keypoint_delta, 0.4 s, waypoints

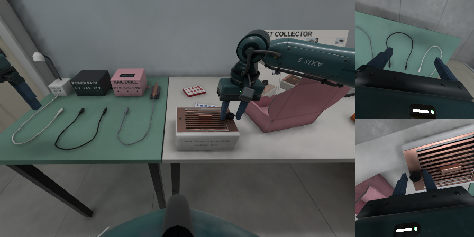R 173 306 354, 0 100 0, -100 0 0, 40. L -433 223 302, 0 100 0, -100 0 0, 110. Base. Head 0 42. Camera 399, 0 67 74, 100 0 0

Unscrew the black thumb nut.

R499500500460500500540500500 B500500500 E500500
